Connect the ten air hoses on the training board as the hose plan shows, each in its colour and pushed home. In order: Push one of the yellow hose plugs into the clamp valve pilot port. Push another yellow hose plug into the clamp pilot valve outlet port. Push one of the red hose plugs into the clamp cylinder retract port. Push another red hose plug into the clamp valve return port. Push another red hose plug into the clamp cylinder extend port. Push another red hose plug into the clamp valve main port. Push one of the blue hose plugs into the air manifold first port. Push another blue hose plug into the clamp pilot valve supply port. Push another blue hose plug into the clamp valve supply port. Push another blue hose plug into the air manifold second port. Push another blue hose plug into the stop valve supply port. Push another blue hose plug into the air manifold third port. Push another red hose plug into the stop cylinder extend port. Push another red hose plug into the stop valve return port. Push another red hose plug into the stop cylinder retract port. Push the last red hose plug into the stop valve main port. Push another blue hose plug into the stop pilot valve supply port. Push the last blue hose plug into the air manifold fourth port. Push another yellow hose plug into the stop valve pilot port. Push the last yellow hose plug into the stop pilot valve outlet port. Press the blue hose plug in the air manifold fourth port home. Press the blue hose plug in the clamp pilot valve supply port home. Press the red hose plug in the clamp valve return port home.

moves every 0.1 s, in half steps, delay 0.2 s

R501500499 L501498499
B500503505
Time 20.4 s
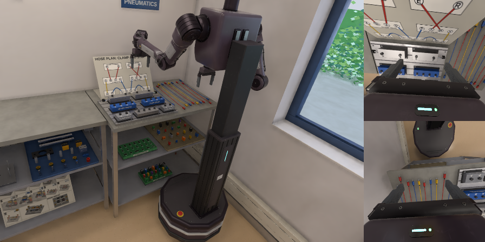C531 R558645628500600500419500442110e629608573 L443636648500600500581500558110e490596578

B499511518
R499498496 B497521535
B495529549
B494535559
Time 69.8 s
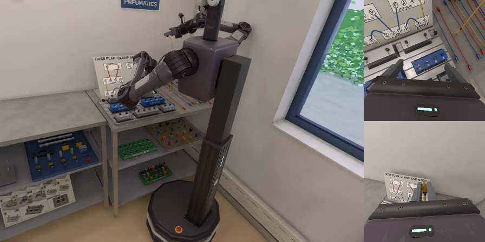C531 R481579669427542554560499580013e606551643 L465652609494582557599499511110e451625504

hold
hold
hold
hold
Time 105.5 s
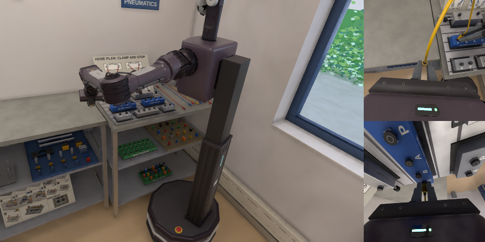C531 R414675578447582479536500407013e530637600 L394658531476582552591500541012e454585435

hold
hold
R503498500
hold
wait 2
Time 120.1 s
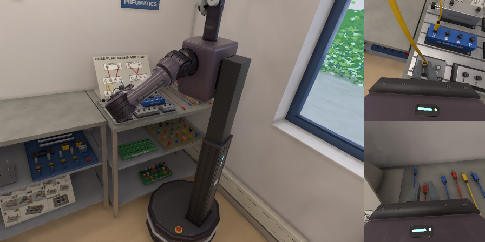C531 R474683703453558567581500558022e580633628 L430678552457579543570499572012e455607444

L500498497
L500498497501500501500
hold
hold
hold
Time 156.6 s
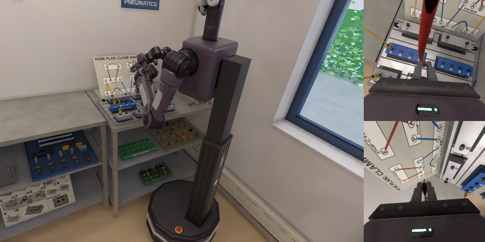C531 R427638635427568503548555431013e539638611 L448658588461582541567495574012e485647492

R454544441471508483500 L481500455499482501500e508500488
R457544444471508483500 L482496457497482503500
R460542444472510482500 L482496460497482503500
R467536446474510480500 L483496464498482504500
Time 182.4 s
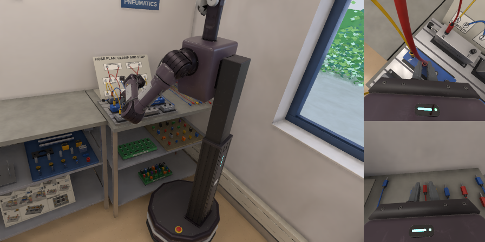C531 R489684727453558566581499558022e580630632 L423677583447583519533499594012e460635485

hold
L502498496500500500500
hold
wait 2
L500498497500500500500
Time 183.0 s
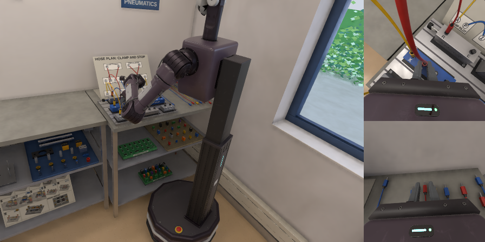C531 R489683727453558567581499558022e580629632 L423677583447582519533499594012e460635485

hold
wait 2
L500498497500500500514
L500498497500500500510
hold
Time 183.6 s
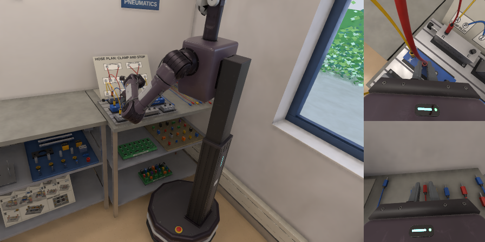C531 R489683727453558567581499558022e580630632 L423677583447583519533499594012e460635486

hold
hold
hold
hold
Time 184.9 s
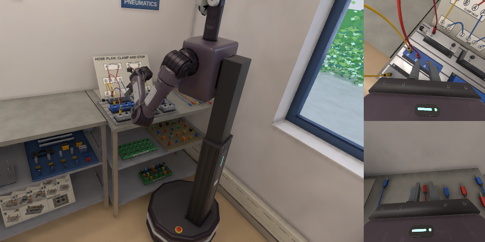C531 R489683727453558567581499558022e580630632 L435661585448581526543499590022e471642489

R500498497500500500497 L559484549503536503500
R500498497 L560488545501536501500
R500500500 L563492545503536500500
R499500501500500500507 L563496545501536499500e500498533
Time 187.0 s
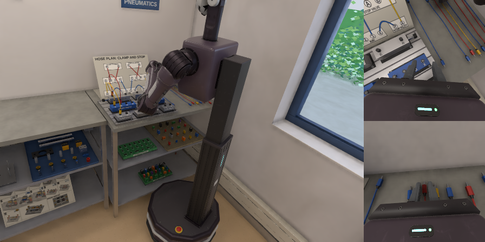C531 R487689729452557567581499558019e575630633 L486660622498582557600500502040e473639515

R500506497500502500500
R500504497
R499502499
R500500500
R501500499
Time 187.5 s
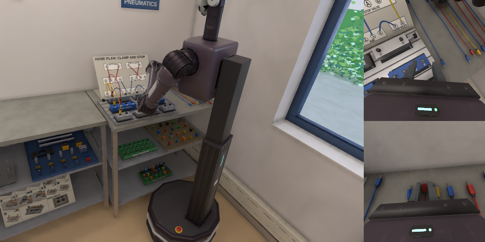C531 R487691729453558567582500558019e574630633 L486660622498582557600500503040e473639515

R500500497
R500500497
R502502496
hold
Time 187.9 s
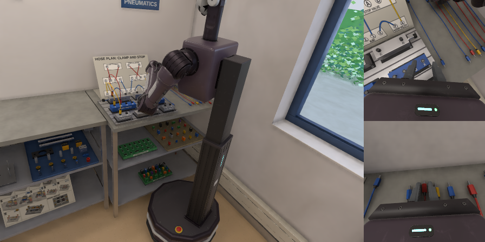C531 R487692730453557567582500558019e573630633 L486660621498582557600500503040e473639515

R502504496
R500498497
hold
hold
hold
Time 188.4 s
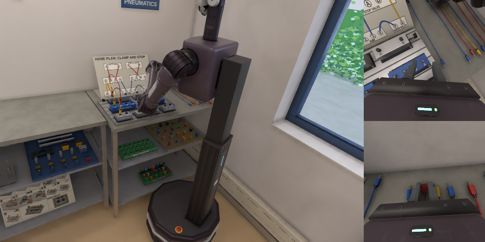C531 R487692730453557567582499558019e573630633 L486660621498582557600500503040e473639515

hold
hold
R500498497500500500503
R502496496
R503496497500500500481
R501496499
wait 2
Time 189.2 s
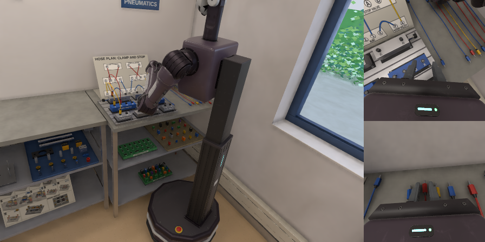C531 R487692729453558567582499558022e574630633 L486660622498582557600500503040e473639515

hold
hold
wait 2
R502480496
R502460493
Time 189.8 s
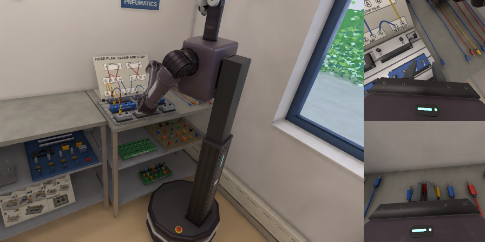C531 R487692730453558567582500558013e573630633 L486660622498582557600500503040e473639515

R503446492
R503438489
R506430489495498507500
R507426490492498515500e525494501
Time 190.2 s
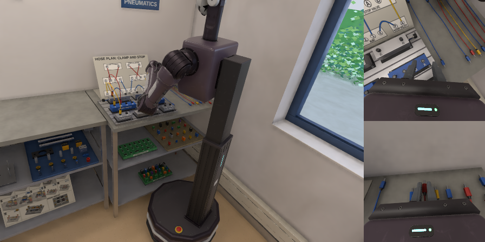C531 R487685729453557567582499558013e577629633 L486660622498582557600500503040e473639514

R507420490491498519500
R509416489488498522500
R511412485486498526500
R514412482485498528500e519498494
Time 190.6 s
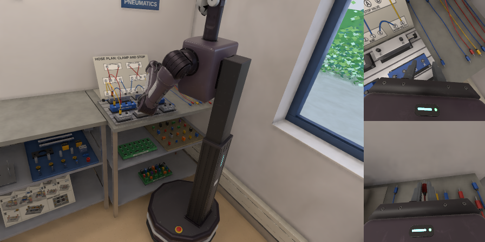C531 R489669727447556564581510558013e584628633 L486660622498582557600500503040e474639515

R514410482485498528500
R511412482485498528500
R511416482483498529500
R514422482485498530500e500506494
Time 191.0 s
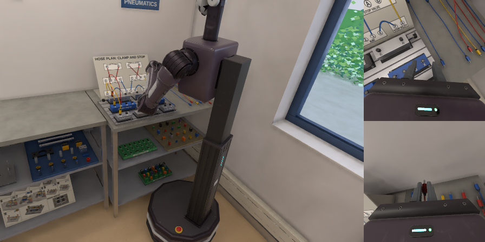C531 R491649724436551557576532557013e590626632 L486660622498582557600500503040e473639515

R512430481486498529500
R509436481486498526500
R506440483486496523500
R506444486486496523500
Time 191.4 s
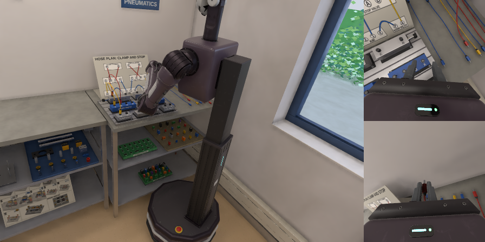C531 R494633720425541551565555552013e592627631 L486660622498582557600500503040e473639515

R508444488488496525500
R506446486488496525500e485506498
R506448486488496522500
R506450483488496522500
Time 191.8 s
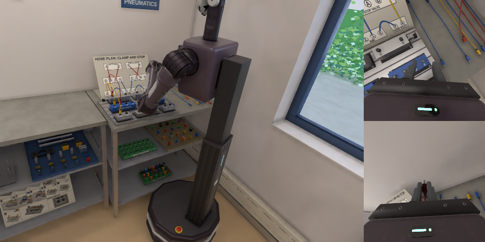C531 R495620717416531545552571547013e591628630 L486660622498582557600500503040e473639515

R509450486489496524500
R510450491489496524500
R510456488488496522500
R509460486488498522500
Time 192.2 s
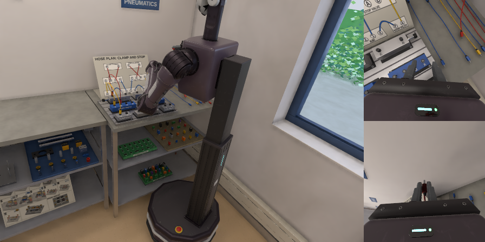C531 R497609715411520540537583541013e589629630 L486660621498582557600500503040e473638514

R508464488489498521500
R505468490489496518500
R505472493491496517500
R506478495494498514500
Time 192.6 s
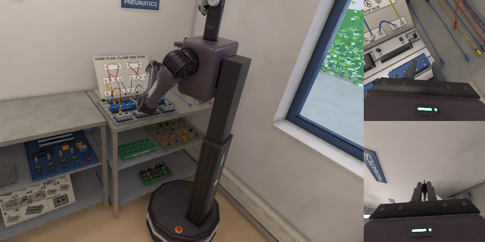C531 R499600713407508537522592534013e586631629 L486660622498582557600500503040e473638514

R506488495497500508500e487506498
hold
hold
hold
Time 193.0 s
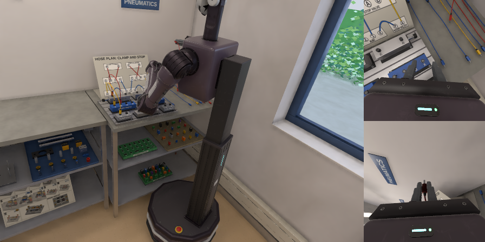C531 R500596713406501535512595529013e584632628 L486660622498582557600500503040e473638514

R500498497
hold
hold
hold
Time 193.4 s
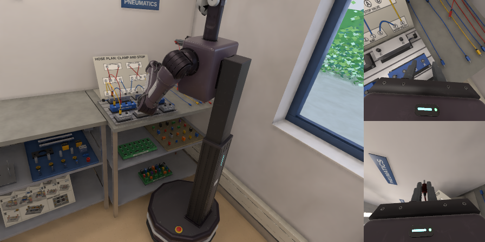C531 R500596712406501535512595529013e584632628 L486660622498582557600500503040e473639514

hold
hold
hold
hold
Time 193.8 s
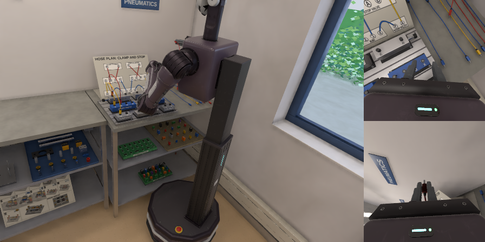C531 R500596713406501535512595529013e584632628 L486660622498582557600500503040e473639514

hold
hold
hold
hold
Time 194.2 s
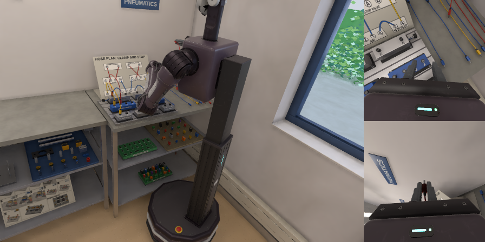C531 R500596713406501535512595529013e584632628 L486660622498582557600500503040e473639514

hold
hold
hold
hold
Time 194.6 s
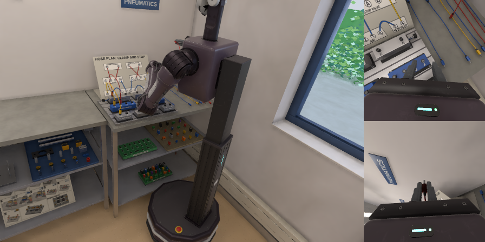C531 R500596713406501535512595529013e584632628 L486660622498582557600500503040e473639514

hold
hold
hold
hold
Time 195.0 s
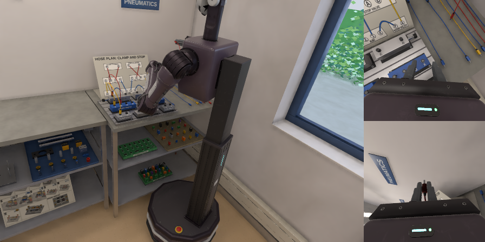C531 R500596713406501535512595529013e584632628 L486660622498582557600500503040e473639514

hold
R503494494
R507492490
R513488488
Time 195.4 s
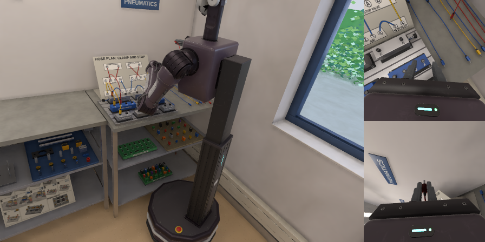C531 R500596713406501535512595529013e584632628 L486660622498582557600500503040e473639514

R519486485
R521484484
R521482484
R518482484
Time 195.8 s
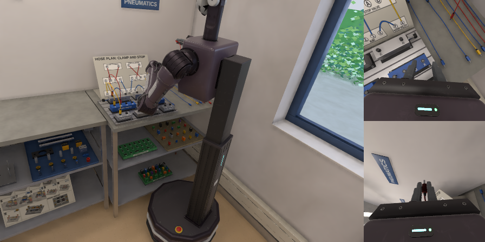C531 R502594711407501535512595529013e585632627 L486660622498582557600500503040e473639514

R516484485
R515486486
R509488489
R505486493
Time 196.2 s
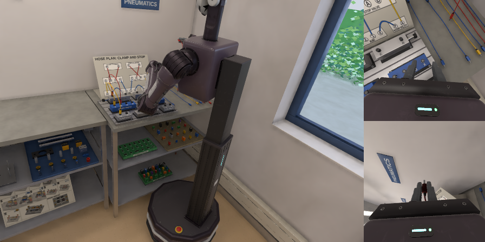C531 R506591708406501535512595529013e587633626 L486660622498582557600500503040e473639514

R500480494
R496478493
R493480490
R492482483
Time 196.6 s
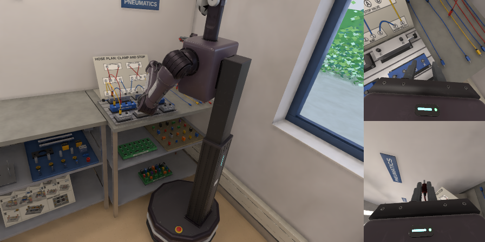C531 R507588707406501535512595529013e588632627 L486660622498582557600500503040e473639514

R487482474
R480480467
R475480461e483508496
R468482450
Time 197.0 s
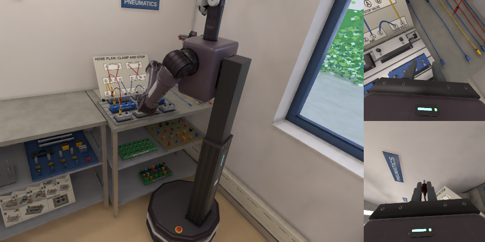C531 R505585704406501535512595529013e587632627 L486660622498582557600500503040e473639514

R464482443
R462480440
R459478437
R456478437
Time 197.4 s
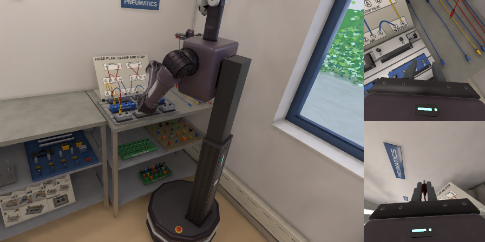C531 R498581695407501535512595529013e584634625 L485660622498582557600500503040e473639514

R454480441e476506500
R457486444
R463494447
R467496452
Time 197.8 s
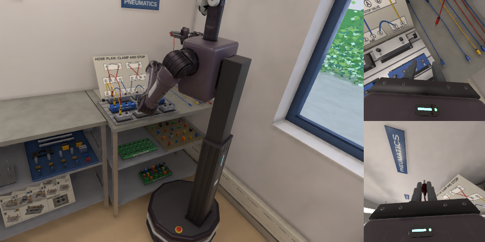C531 R488577682407501536512595529013e580636624 L486660621498582557600500503040e473639515

R471496456
R478496464
R483498470
R488500475
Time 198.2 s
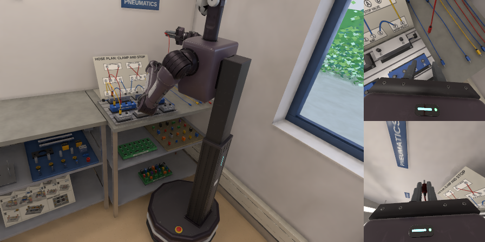C531 R480576672407501536512595529013e577638622 L486660621498582557600500503040e473639515

R494500484
R496500490
hold
hold
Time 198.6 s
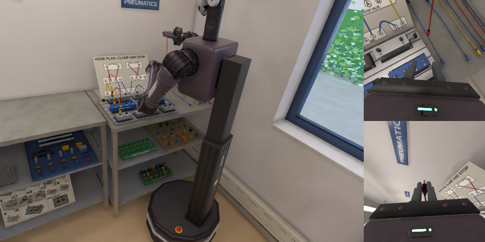C531 R477576667406501535512595529013e576639621 L486660621498582557600500503040e474639515

hold
hold
hold
hold
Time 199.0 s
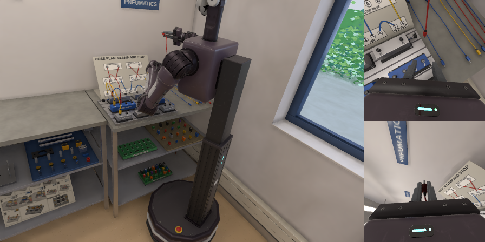C531 R477576667406501535512595529013e576639621 L486660622498582557600500503040e474639515

hold
hold
hold
hold
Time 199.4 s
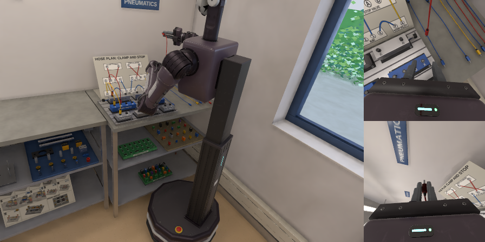C531 R477576667406501535512595529013e576639621 L486660622498582557600500503040e474639515

hold
hold
hold
hold
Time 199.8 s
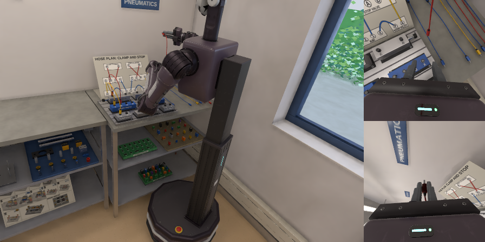C531 R477576667406501535512595529013e576639621 L486660622498582557600500503040e474639515

hold
hold
hold
hold
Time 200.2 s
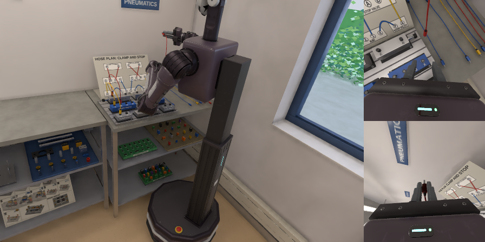C531 R477576667406501535512595529013e576639621 L486660622498582557600500503040e473639515

hold
hold
hold
hold
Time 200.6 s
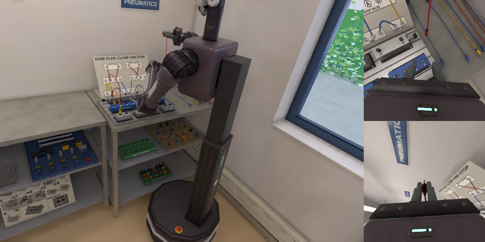C531 R477576667406501535512595529013e576639621 L486660622498582557600500503040e473639515

hold
hold
hold
hold
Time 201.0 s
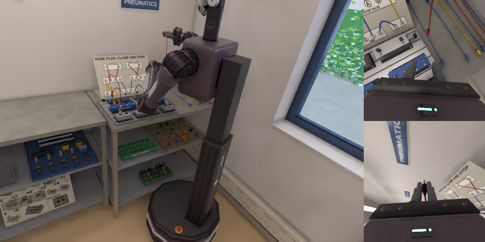C531 R477576667406501535512595529013e576639621 L486660622498582557600500503040e474639515

hold
hold
hold
hold
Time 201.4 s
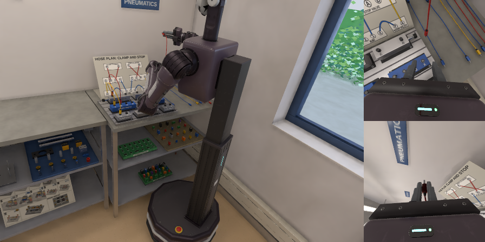C531 R477576667406501535512595529013e576639621 L486660622498582557600500503040e474639515

hold
hold
hold
hold
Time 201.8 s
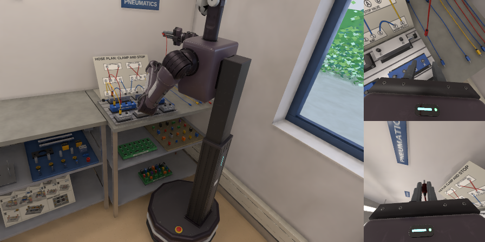C531 R477576667406501535512595529013e576639621 L486660622498582557600500503040e474639515

hold
hold
hold
hold
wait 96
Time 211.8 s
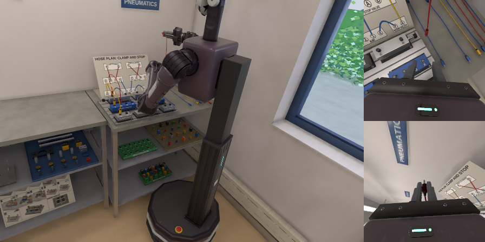C531 R477576667406501535512595529013e576639621 L486660622498582557600500503040e474639515

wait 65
L501506513500500500494
L500516530
L500524541
L499530547
L501532551
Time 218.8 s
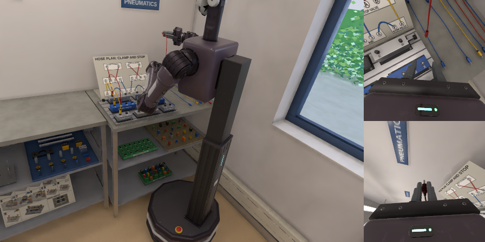C531 R477576667406501535512595529013e576639621 L486662625498582557600500503038e472638516

L501532551
L502526547
L504518540501502499494
L504510534
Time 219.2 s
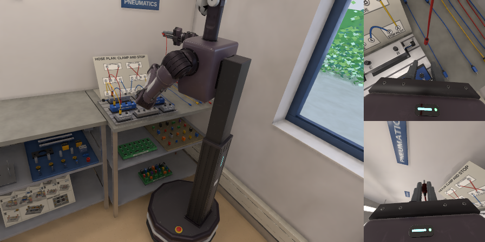C531 R477576667406501535512595529013e576639621 L485669637498582557600500503034e470633523

L501504531
L502500528503500500505
L499500525
L498500521
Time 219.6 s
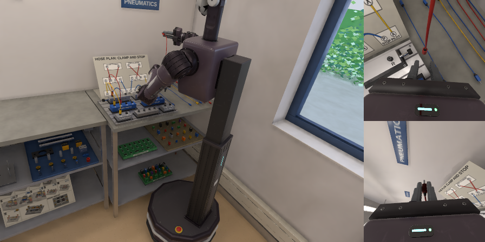C531 R477576667406501535512595529013e576639621 L486673645499582557600500502028e471630529

L501498518500500500500
L499498514
L498498510
hold
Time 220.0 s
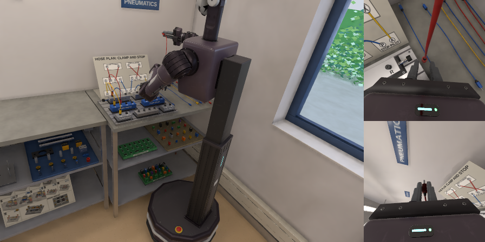C531 R477576667406501535512595529013e576639621 L486673651499582558600500502028e472627534

L501496499
L500498497500500500472
hold
hold
hold
